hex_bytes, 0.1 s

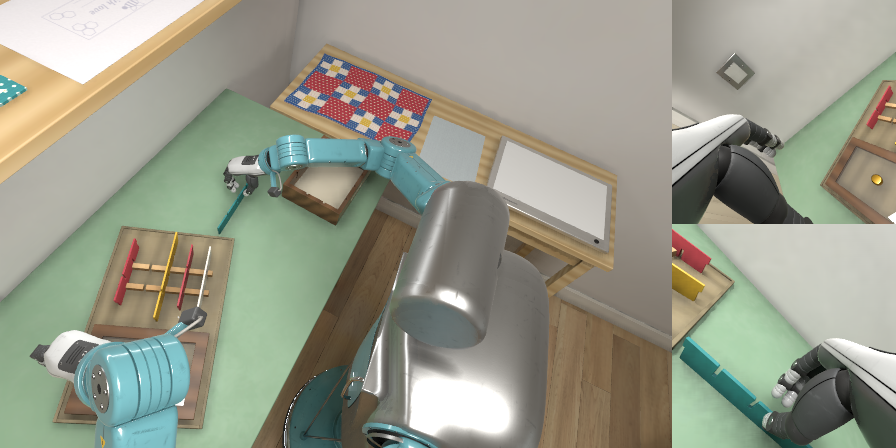R -75 906 704, -6 100 2, -94 -7 32, 18, tips 15 31 125, 21 63 125, 4 63 126. L -190 623 154, 0 100 0, 94 0 -34, 96, tips 15 12 123, 21 -106 124, 4 -106 125. Base. Camera 1779, 16 81 56, 98 -19 0

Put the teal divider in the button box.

8017FC844800800800D06800800800800800800800800800800800800800800800000800800800800800800800800800800800800
